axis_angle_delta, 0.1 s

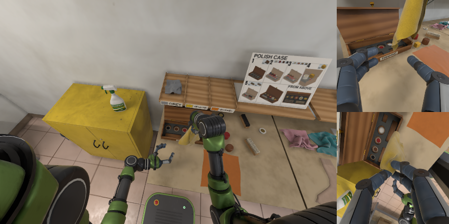R 479 -74 1183, 21 0 -98, -85 -49 -19, 0, tips 0 -6 147, 12 4 147, -12 2 147. L 409 58 988, 77 -57 -27, -59 -81 0, 57, tips 0 37 145, 12 -37 147, -12 -37 147. Base. Camera 105 11 1811, 59 9 -80, 14 -99 0

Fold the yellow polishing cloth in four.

right position: 0.0 0.0 0.0; thumb: 0.0 1.2 -0.5; index: 0.0 -0.9 -0.4; middle: 0.0 -0.8 -0.3
left position: -0.2 -2.9 -0.8; rotation: -0.58 -0.71 -0.40 6.9; gripper: 4.0; thumb: 0.0 -0.6 0.0; index: 0.0 0.6 0.0; middle: 0.0 0.6 0.0
base: 0.0 0.0 0.0
